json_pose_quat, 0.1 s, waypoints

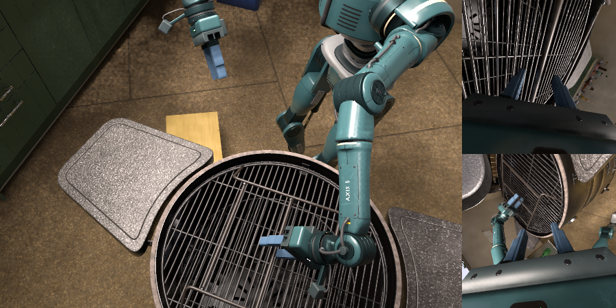R 540 121 1239, 1 71 -71, -1 -71 -71, 45. L 571 489 1033, 50 -50 -71, 50 -50 71, 51. Camera 776 699 1874, -23 -48 -85, -91 42 0
{"right": {"position": [0.540, 0.121, 1.239], "rotation": [0.382, -0.924, 0.006, -0.001], "gripper": 0.045}, "left": {"position": [0.571, 0.489, 1.033], "rotation": [0.353, 0.853, 0.355, 0.146], "gripper": 0.051}}

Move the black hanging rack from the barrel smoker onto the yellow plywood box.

{"right": {"position": [0.540, 0.122, 1.239]}, "left": {"position": [0.573, 0.488, 1.030], "rotation": [0.354, 0.851, 0.360, 0.144]}}
